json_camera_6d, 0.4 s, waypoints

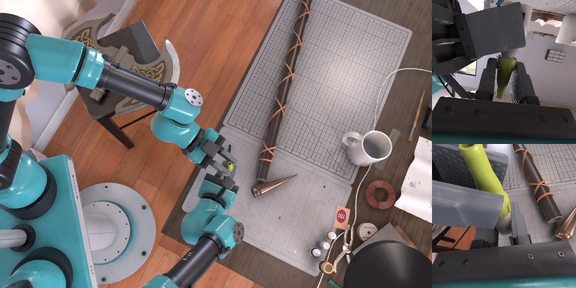R 34 72 962, 37 -74 57, 92 39 -9, 20. L 31 56 908, 77 59 25, 55 -81 20, 24. Camera 1081, 0 -24 -97
{"right": {"position": [0.034, 0.072, 0.962], "rotation": [0.156, -0.551, -0.820, 0.916, 0.392, -0.088], "gripper": 0.020}, "left": {"position": [0.031, 0.056, 0.908], "rotation": [-0.319, 0.021, 0.947, 0.553, -0.808, 0.204], "gripper": 0.024}}

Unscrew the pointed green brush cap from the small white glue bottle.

{"right": {"position": [0.033, 0.072, 0.962], "rotation": [0.145, -0.550, -0.823, 0.918, 0.385, -0.096], "gripper": 0.000}, "left": {"position": [0.033, 0.056, 0.907], "rotation": [-0.311, 0.014, 0.950, 0.553, -0.810, 0.193], "gripper": 0.034}}
